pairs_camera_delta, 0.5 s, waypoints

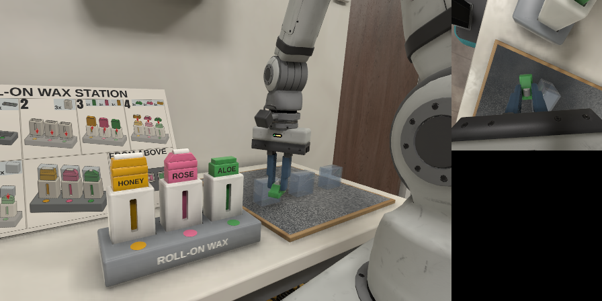R 111 70 578, -3 98 21, -87 -12 47, 17. Camera 261, 3 -98 -21

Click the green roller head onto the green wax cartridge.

position x=-28 y=-104 z=-44 rotation rx=-0.5 ry=+15.3 rz=+3.1 grip=-17
